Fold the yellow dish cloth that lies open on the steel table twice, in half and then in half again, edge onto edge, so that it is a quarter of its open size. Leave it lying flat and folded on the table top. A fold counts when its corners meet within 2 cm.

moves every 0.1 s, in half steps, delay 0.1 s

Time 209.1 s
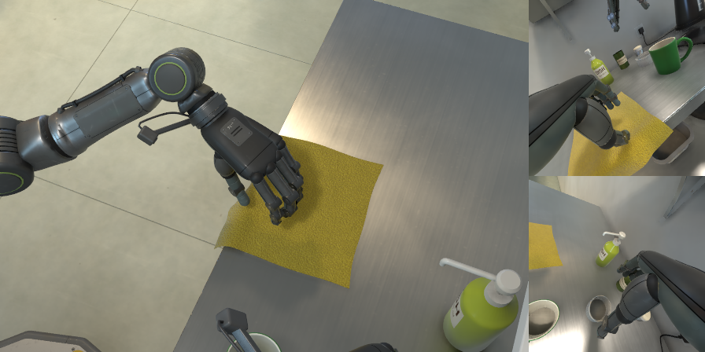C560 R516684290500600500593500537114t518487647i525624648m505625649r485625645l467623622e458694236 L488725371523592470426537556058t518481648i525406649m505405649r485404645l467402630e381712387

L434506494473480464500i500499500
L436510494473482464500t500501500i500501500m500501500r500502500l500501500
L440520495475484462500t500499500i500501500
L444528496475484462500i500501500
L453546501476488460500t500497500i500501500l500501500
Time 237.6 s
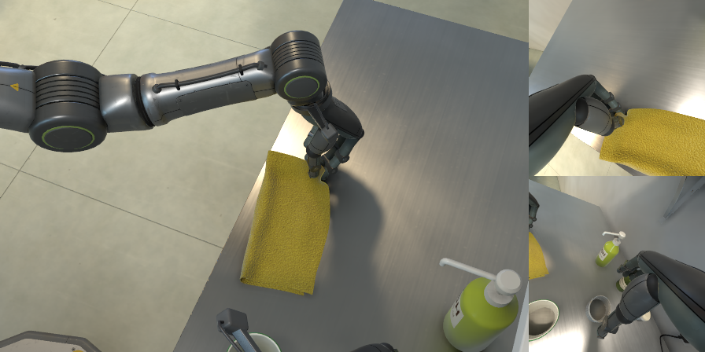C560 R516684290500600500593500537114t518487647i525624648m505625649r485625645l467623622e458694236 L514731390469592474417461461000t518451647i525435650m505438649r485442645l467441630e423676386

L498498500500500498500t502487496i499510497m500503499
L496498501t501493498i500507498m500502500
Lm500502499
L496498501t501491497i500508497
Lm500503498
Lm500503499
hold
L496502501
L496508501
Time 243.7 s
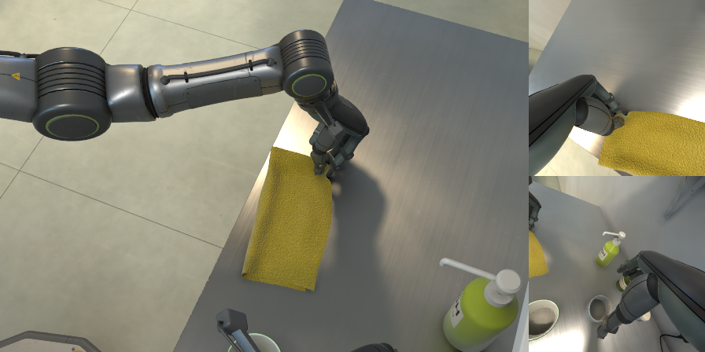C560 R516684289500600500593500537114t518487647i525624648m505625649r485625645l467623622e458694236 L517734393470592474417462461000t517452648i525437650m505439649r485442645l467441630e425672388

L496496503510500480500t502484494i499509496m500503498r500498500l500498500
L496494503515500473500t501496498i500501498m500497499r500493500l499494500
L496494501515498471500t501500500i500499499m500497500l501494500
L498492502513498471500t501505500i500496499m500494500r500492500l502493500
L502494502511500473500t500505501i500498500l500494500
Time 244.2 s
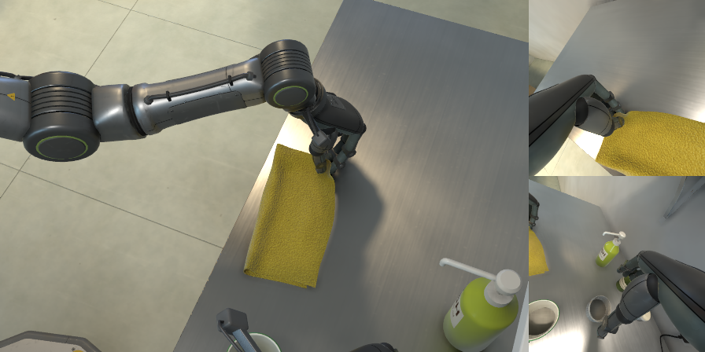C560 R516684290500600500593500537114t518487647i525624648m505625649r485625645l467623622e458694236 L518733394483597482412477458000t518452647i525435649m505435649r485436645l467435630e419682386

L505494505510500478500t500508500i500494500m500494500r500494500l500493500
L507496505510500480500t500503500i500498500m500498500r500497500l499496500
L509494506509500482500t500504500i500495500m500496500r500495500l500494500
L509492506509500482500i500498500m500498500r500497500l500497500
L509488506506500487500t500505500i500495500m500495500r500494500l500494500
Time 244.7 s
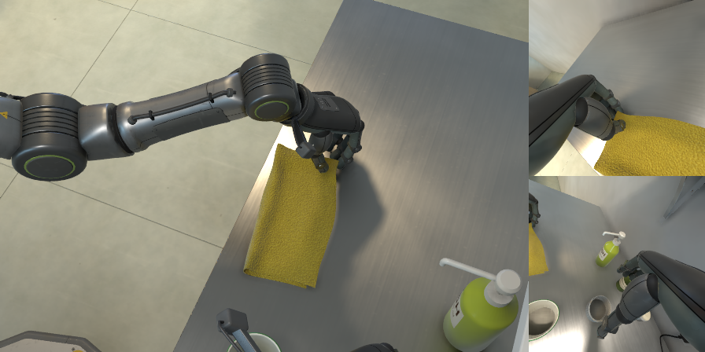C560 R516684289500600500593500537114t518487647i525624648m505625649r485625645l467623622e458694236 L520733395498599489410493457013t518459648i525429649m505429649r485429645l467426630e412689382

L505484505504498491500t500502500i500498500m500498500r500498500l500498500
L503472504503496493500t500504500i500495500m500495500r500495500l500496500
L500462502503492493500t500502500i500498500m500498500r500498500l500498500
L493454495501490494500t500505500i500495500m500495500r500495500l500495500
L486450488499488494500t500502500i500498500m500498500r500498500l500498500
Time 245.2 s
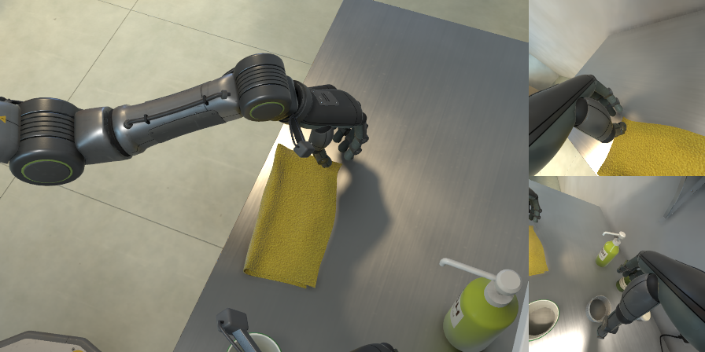C560 R516684290500600500593500537114t518487647i525624648m505625649r485625645l467623622e458694236 L522728396505600492411500454023t518464648i525424649m505424649r485423645l467421630e411691381

L476452482499488494500t500505500i500495500m500495500r500496500l500495500
L474456478497488496500t500502500i500498500m500498500r500498500l500498500
L474466482497490496500t500505500i500495500m500495500r500495500l500495500
L481474487498492498500t500507500i500494500m500494500r500493500l500493500
L488484492t500510500i500491500m500491500r500491500l500491500
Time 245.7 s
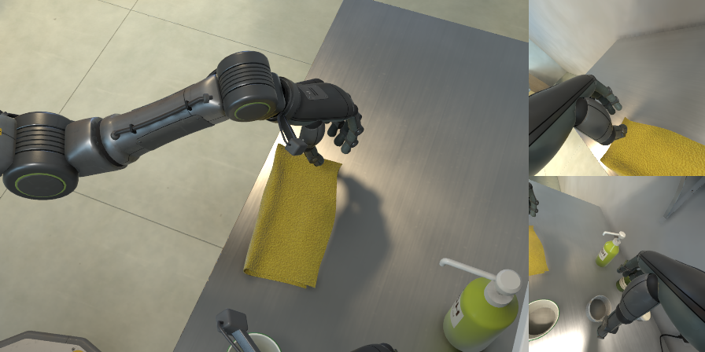C560 R516684289500600500593500537114t518487647i525624648m505625649r485625645l467623622e458694236 L518720392509599491415503447034t518470648i525418649m505418649r485418645l467415630e409694377

hold
hold
hold
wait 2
L493500495500504500500l500499500
L488504488500508498500t500502500i500498500m500498500r500498500l500498500
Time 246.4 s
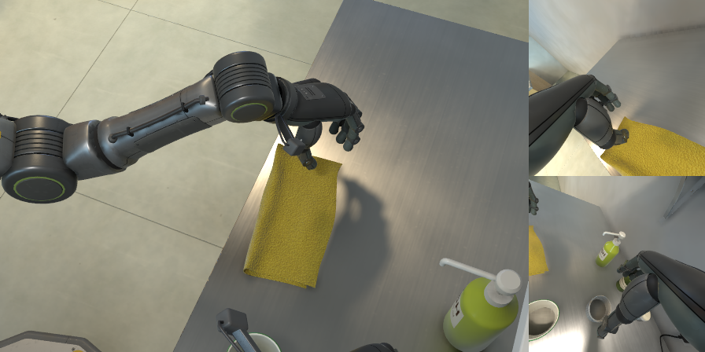C560 R516684290500600500593500537114t518487647i525624648m505625649r485625645l467623622e458694236 L518718391509599491416503446051t517478648i525410649m505410649r485410645l467408630e409694376

L477510474498518498500
L468514459495526497500l500498500
L459520447493534497500t500502500i500498500m500498500r500498500l500498500
L454526439493540497500l500498500
L451536436493540497500t501503500i500497500m500497500r500497500l500497500
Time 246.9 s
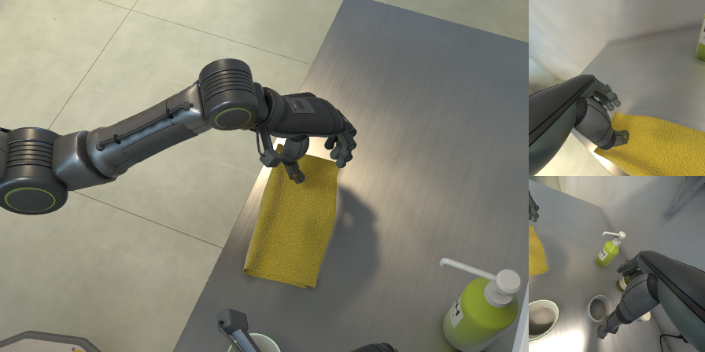C560 R516684289500600500593500537114t518487647i525624648m505625649r485625645l467623622e458694236 L514721386509599488410503457055t517480648i525408649m505408649r485408645l467405630e404698373

L456546439493536497500l500498500
L467552453494526499500
L478552471t500501500
L489540486
L493530495
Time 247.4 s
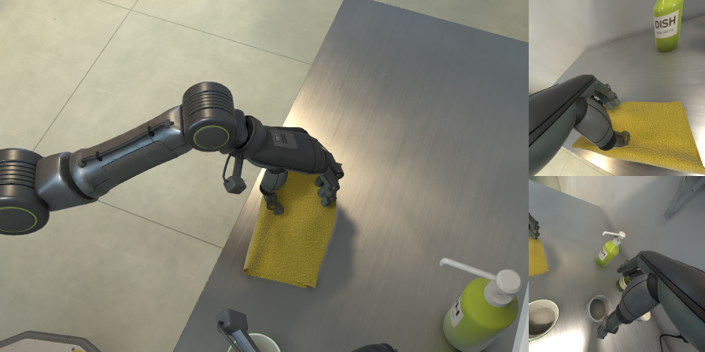C560 R516684289500600500593500537114t518487647i525624648m505625649r485625645l467623622e458694236 L506731374507598483402503478060t518483648i525405649m505405649r485405645l467403630e396705368

L496516499
L496508501
hold
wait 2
L498504502500500498500
L498508502m500500501
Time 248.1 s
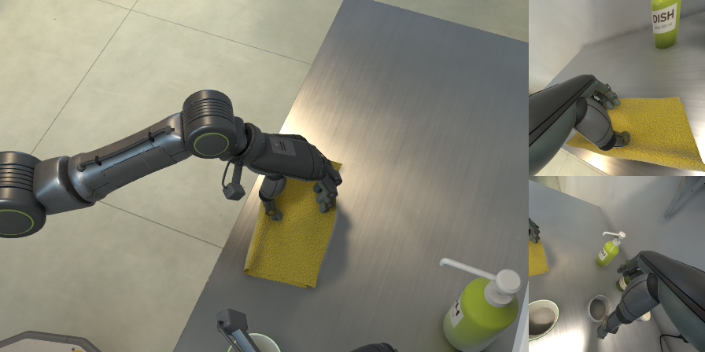C560 R516684289500600500593500537114t518487647i525624648m505625649r485625645l467623622e458694236 L506734373507598482402503479060t518483648i525405649m505405649r485405645l467403630e395706368

hold
L498510500500502500500t500499501
L498510500500508500500
L500508498502516500500
L499510496502526500500t499498500
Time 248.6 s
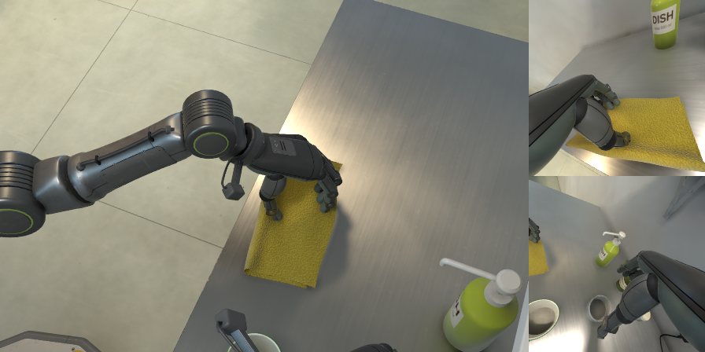C560 R516684289500600500593500537114t518487647i525624648m505625649r485625645l467623622e458694236 L506734373508598482402504480061t518484648i525405649m505406649r485405645l467403630e395706368

L499508494502536500500
L498508490502542500500m499499500
L498508488502544500500
L495508485502546500500t497499500
L495508483502546500500
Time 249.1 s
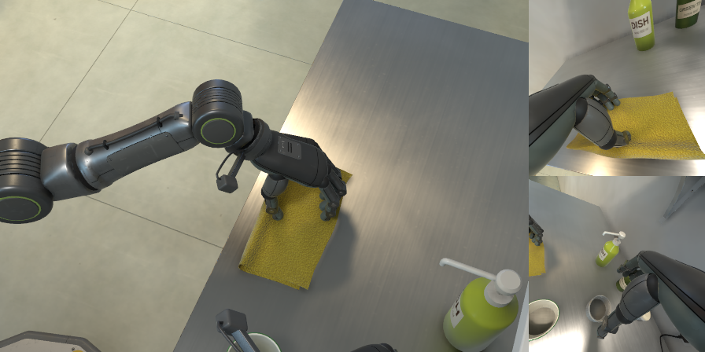C560 R516684289500600500593500537114t518487647i525624648m505625649r485625645l467623622e458694236 L506734372503598483400503500060t519483648i525405649m504406649r485405645l467403630e398704373

L492508481502546500500
L490508479502546500500t497500500m501499501
L490508478502546500500
L489508476502546500500
L489508476502546498500m500498501
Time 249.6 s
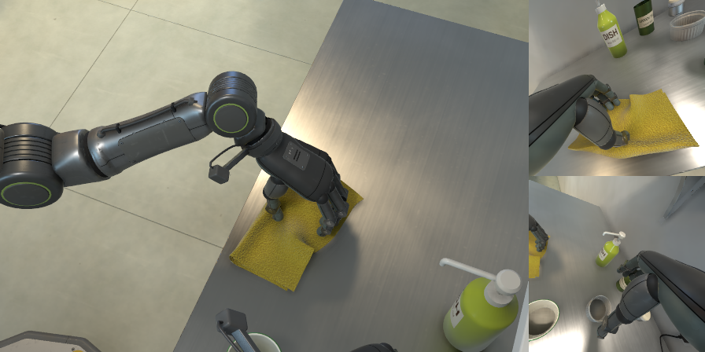C560 R516684289500600500593500537114t518487647i525624648m505625649r485625645l467623622e458694236 L505734368497599485406503534059t517482648i525405649m505406649r485405645l467403630e402700377

L487508476500546498500t499501500
L488508478500546498500t500501500
L488508480500546500500t501501500
L488508482500546500500t502501500m500497500
L489508484500546500500
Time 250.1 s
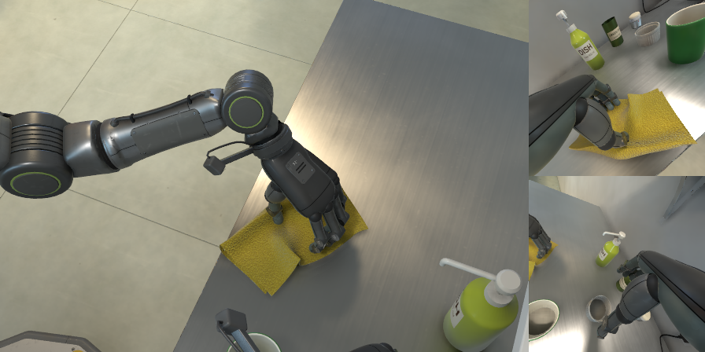C560 R516684289500600500593500537114t518487647i525624648m505625649r485625645l467623622e458694236 L504734363495599488420503560060t515483648i525405649m505406649r485405645l467403630e407696379

L490508488500546500500
L492508491502546498500t501500500
L493506493500546498500t501500500
L493506497500546498500m501498501
L494506499500546498500
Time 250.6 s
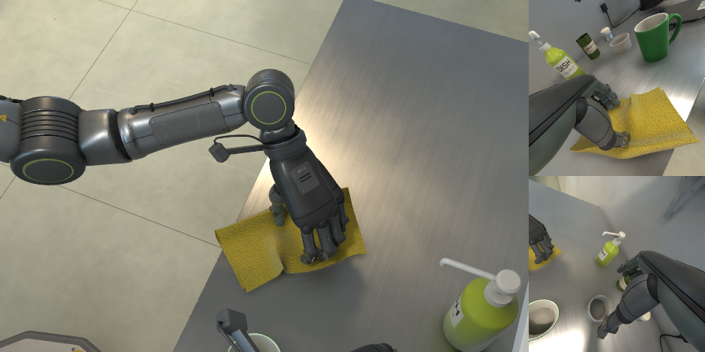C560 R516684289500600500593500537114t518487647i525624648m505625649r485625645l467623622e458694236 L503734360492599492445502584061t519484648i525405649m505405649r485405645l467403630e413689381

L494508501500546498500
L492508501500548498500t498500500
L492506501500546498500m500498501
L491506504500540500500t497500500
L493506503500530500500t496500501
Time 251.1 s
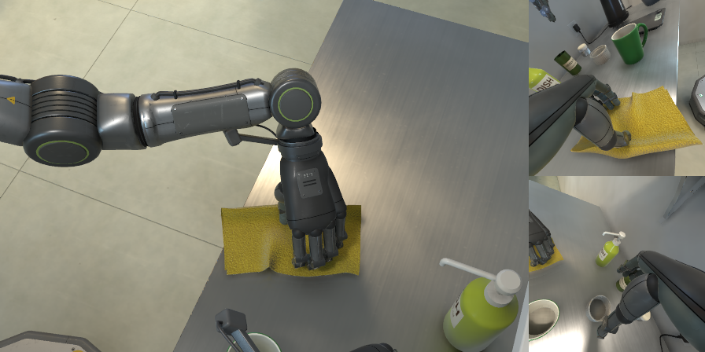C560 R516684289500600500593500537114t518487647i525624648m505625649r485625645l467623622e458694236 L503734360492600495475502597060t520483648i525405649m505405649r485405645l467403630e422678382

L493506503500520500500m499499501
hold
Lt496501500m499499501
hold
Lt497502500
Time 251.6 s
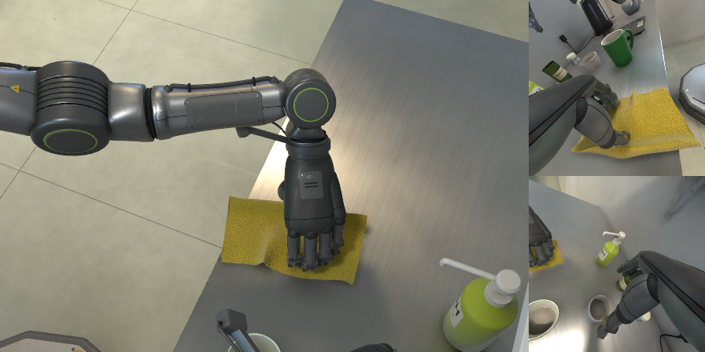C560 R516684289500600500593500537114t518487647i525624648m505625649r485625645l467623622e458694236 L502734360492600497488502599060t518482648i525405649m504405649r485405645l467403630e426672382

Lm500500501
hold
L486508503
L480508504500498500500
L471508506m501499500
L464508505500496502500t501502499
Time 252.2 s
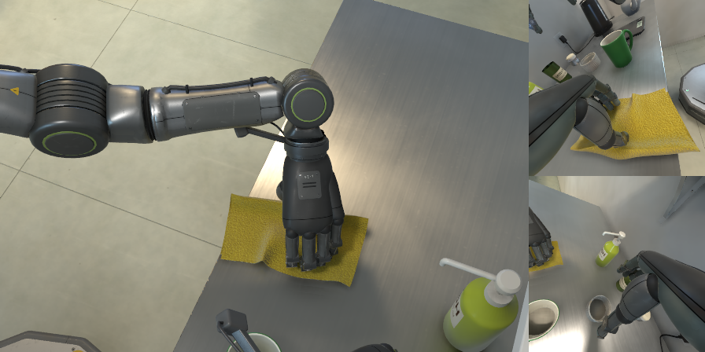C560 R516684289500600500593500537114t518487647i525624648m505625649r485625645l467623622e458694236 L502734360492600497489502599060t515483648i525405649m504405650r485405645l467403630e425673382

L462508505500496502500
L466506504t503502500
L476506504t503501500
L484506503500498502500
Lt503500500
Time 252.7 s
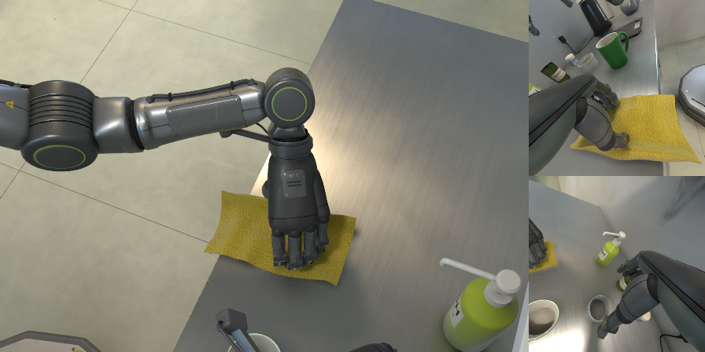C560 R516684290500600500593500537114t518487647i525624648m505625649r485625645l467623622e458694236 L497734361492600497486502599061t516484648i525405649m505405649r485405645l467403630e419682382

Lt503500501
hold
Lm500500501
L494500503498498502500
L494490503496494501500
L493476505492488501500t501500500
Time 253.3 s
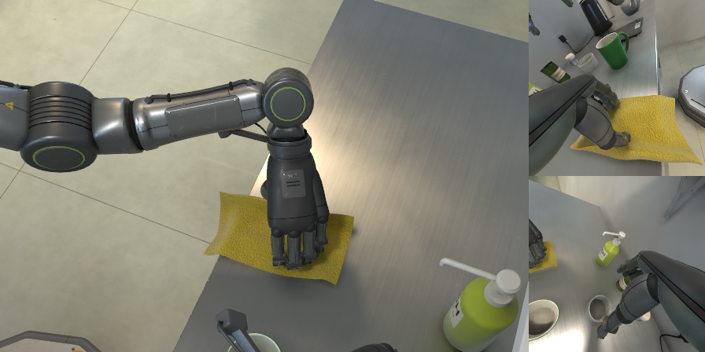C560 R516684289500600500593500537114t518487647i525624648m505625649r485625645l467623622e458694236 L496734361492600496485502599061t519484648i525405649m505405649r485405645l467403630e418683382

L489458506489480498500
L481450510485472495500t499499500
L472456511480466490500m500500499
L464466513477462488500
L460476516475462486500t499500500
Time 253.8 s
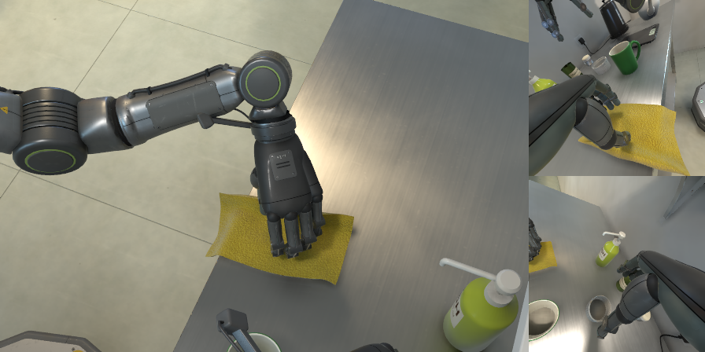C560 R516684289500600500593500537114t518487647i525624648m505625649r485625645l467623622e458694236 L494726362496599486470512594060t519483648i525405649m505405649r485405645l467403630e412689385

L458484516475462484500
L456488516474462482500
L456492514476462482500
L454492515476462482500
L454494515476462482500
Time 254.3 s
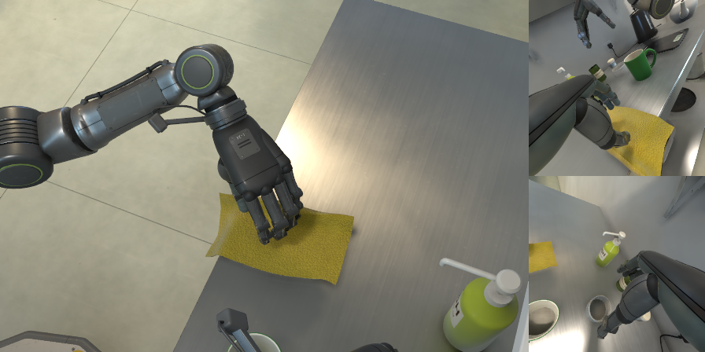C560 R516684290500600500593500537114t518487647i525624648m505625649r485625645l467623622e458694236 L487723364513595471448531580060t518483648i525405649m505405649r485405645l467402630e394705388

L454496515474462482500
L454498515474462480500
L454502515476462480500
L454504515476464480500
L454506513476464478500
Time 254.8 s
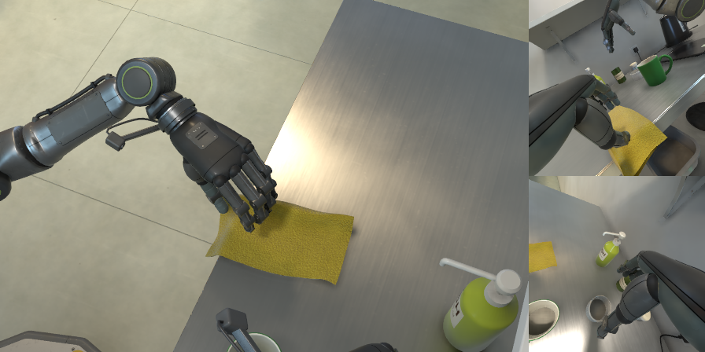C560 R516684290500600500593500537114t518487647i525624648m505625649r485625645l467623622e458694236 L479722367534586462435550557060t518483648i525405649m505405649r485405645l467402630e372716386

L454510513475464476500
L456516512477464476500
L456524512477466474500
L457534512478468471500
L461548511480472469500
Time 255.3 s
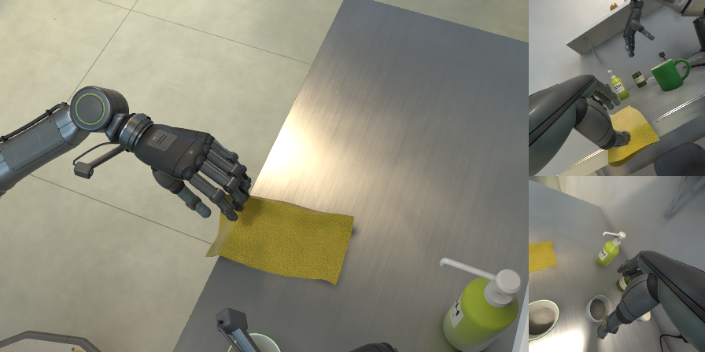C560 R516684290500600500593500537114t518487647i525624648m505625649r485625645l467623622e458694236 L471725369556572460434569531060t518483648i525405649m505405649r485405645l467402630e351724378

L469562510482476467500
L481572506486480466500t500499499i500501500m500501500r500501500l500501500
L507568497489484472500t500496499i500502500
L530554488492486477500t500499500
L544532484t500497500
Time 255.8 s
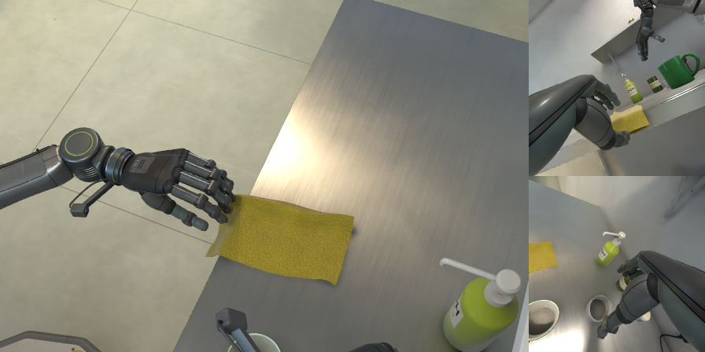C560 R516684290500600500593500537114t518487647i525624648m505625649r485625645l467623622e458694236 L469736370576553462448584514057t518481648i525407649m505406649r485406645l467403630e338726368

L539514482t500501500m500501500
Lt500501500
L509498494
hold
hold
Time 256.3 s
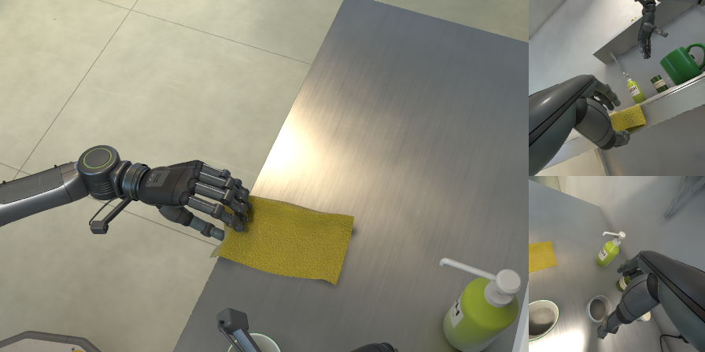C560 R516684290500600500593500537114t518487647i525624648m505625649r485625645l467623622e458694236 L475739368579549464451587511057t518482648i525407649m505407649r485406645l467403630e343725366

hold
Li500499500m500499500
L498502500t500502500i500498500m500498500r500499500l500499500
L498508500t500501500i500499500m500499500r500500499l501500500
L496514501t500503500i500497500m500497500r500497500l500497500
L496516501
L498516500l500498500
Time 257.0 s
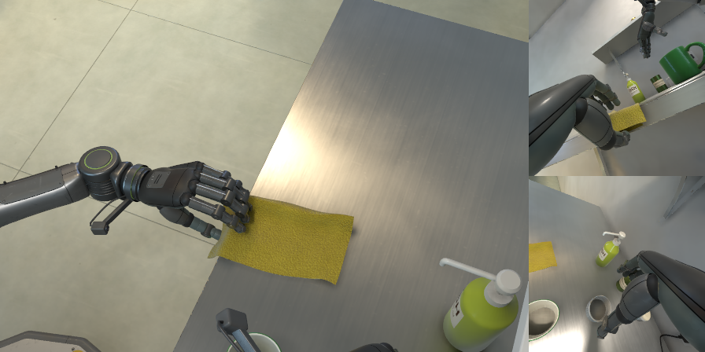C560 R516684290500600500593500537114t518487647i525624648m505625649r485625645l467623622e458694236 L475740367579549464451587511060t518483648i525406649m505405649r485405644l467402630e344725366

L498512500
L498510500
L498506500
L498504500
L498502500
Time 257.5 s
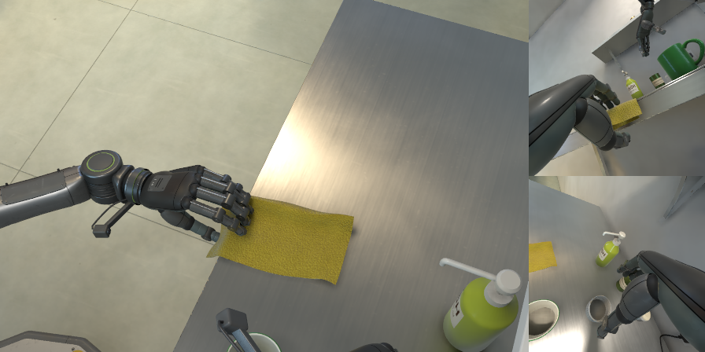C560 R516684290500600500593500537114t518487647i525624648m505625649r485625645l467623622e458694236 L475743367579549464451587511064t518485648i525404649m505403649r485403645l467400630e344725366

L500502500
L502502500
L506504497
L509504496
L511502496
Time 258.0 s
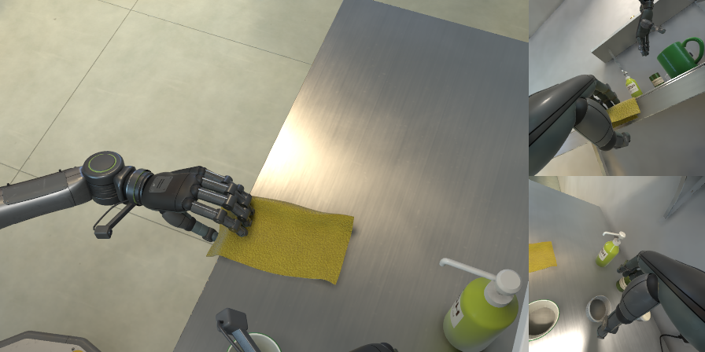C560 R516684290500600500593500537114t518487647i525624648m505625649r485625645l467623622e458694236 L476743367579549464451587511064t518485648i525404649m505403649r485403645l467400630e345725366

L511502496
hold
hold
hold
Lm499502500
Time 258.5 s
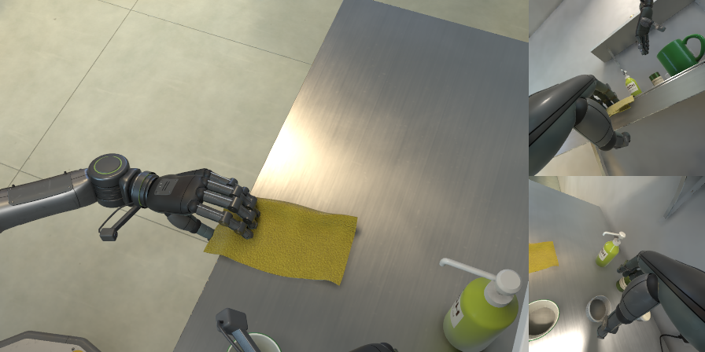C560 R516684290500600500593500537114t518487647i525624648m505625649r485625645l467623622e458694236 L478744367579549464451587511064t518485648i525403649m505402649r485402645l468400630e347725366

Lt500499500i500501500m499501500r500501500
L498494500t500498500i500503500m500504500r500503500l500503500
L496484499500500500500t500495500i500502500m500501500r500506500l500505500
L494474499t500500501i500500501r500501500l500502500
L492466501t500497500i500502500m500502500r500502500l499502500
L492462501t500496500i500505500m500505500r500504500l500504500
L492466501l500505500
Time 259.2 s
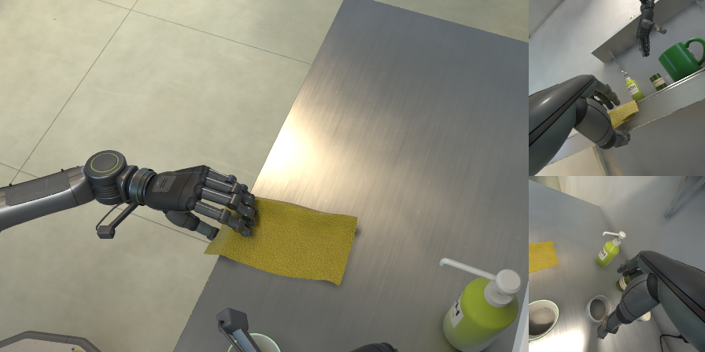C560 R516684290500600500593500537114t518487647i525624648m505625649r485625645l467623622e458694236 L477740366579549464451587511059t518482648i525406649m505405649r485406645l467404630e346725365

L492472501t500496500i500505500m500505500r500506500l500505500
L494478501t500496500i500505500m500504500r500505500l500504500
L494482501t500496500i500505500m500504500r500505500l500505500
L494486501t500496500i500505500m500504500r500504500l500505500
L494490501t500496500i500505500m500504500r500505500l500505500
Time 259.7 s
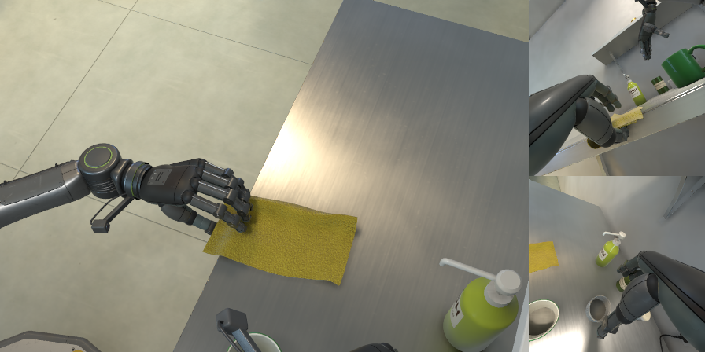C560 R516684290500600500593500537114t518487647i525624648m505625649r485625645l467623622e458694236 L477736367579549464451587511045t518475648i525414649m505412649r485415645l468412630e344725365

L494492501t500496500i500505500m500504500l500504500
L494494501t500496500i500505500m500504500r500505500l500505500
L492496501t500495500i500505500m500504500r500504500
Lt500495500i500505500m500504500r500505500l500505500
L494498501t500495500i500504500m500505500
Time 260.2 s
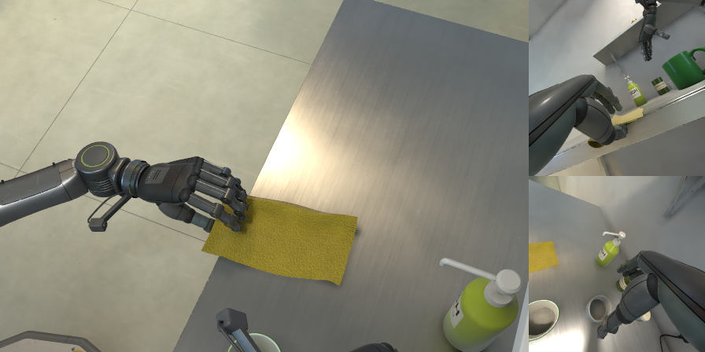C560 R516684290500600500593500537114t518487647i525624648m505625649r485625645l467623622e458694236 L476735367579549464451587511032t518469648i525422649m505418649r485421645l468419630e344725364

L494498501t500495500i500505500m500504500r500504500l500505500
Lt499495500i500504500m500505500r500504500
L494500501t499495500i500505500m500504500r500505500l500505500
L494500501t500495500i500504500m500504500r500504500
L492500501t500495500i500505500m500504500r500505500l500505500
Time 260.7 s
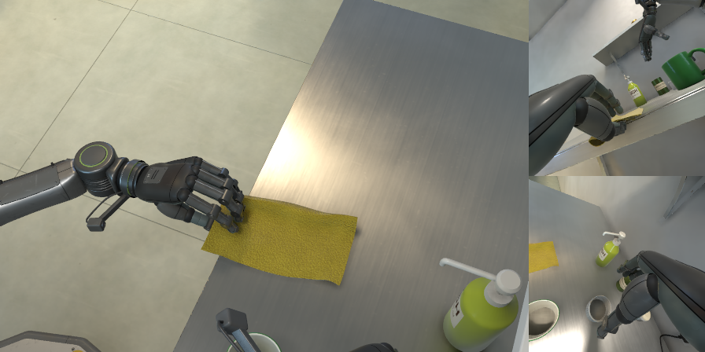C560 R516684290500600500593500537114t518487647i525624648m505625649r485625645l467623622e458694236 L475735367579549464451587511019t518462648i525428649m505425649r485427645l468425630e343725364

Lt500495500i500504500m500504500
L492500501t500495500i500505500m500504500r500506500l499505500
Lt500495500i500505500m500505500r500506500l499505500
L494498503t500495500i500506500m500505500r500506500l500505500
L496496503t500495500i500506500m500505500r500506499l500505500
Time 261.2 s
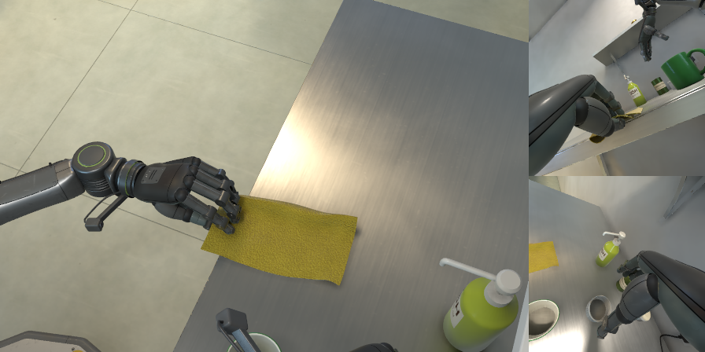C560 R516684290500600500593500537114t518487647i525624648m505625649r485625645l467623622e458694236 L474735367579549464451587511003t518455648i525436650m505432649r485436645l467433630e342725364

L496494501t500494499i500507499m500505500r500506499l500505500
Lt500493499m500505500l500505500
Lt500496499m500506500l500504500
L498498500i499503499m500506499
Lt500493498i499504499m500505499
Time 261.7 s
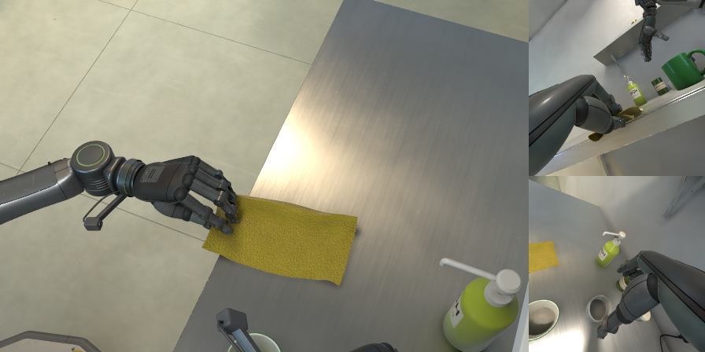C560 R516684290500600500593500537114t518487647i525624648m505625649r485625645l467623622e458694236 L474734367579549464451587511000t518455650i526438650m504437651r485443644l467440630e342725364

Lt501485495i499508497m501504497
Lt502477493i499512496m501505497
Lt502472490i499515494m501506496
Lt502473490
hold
hold
